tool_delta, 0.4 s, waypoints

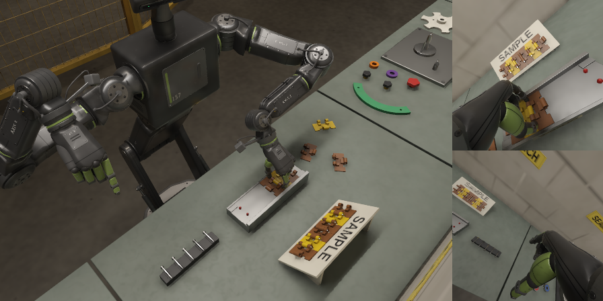R -293 664 518, 0 100 0, 70 0 -72, 72, tips 15 -12 123, 15 106 124, 6 44 75, -10 40 66, -21 39 60. L 139 1016 757, 0 100 0, -71 0 71, 29, tips 14 -16 124, 15 -76 125, 6 -44 63, -10 -43 57, -22 -42 51. Base. Camera 1066, -2 75 66, 100 3 0

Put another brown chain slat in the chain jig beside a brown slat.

R500500500500500500499t500500500i500500500m500500500r500500500l500500500 L500500496500500500504t501503500i500496500m500501510r500502508l501503508 B500500500
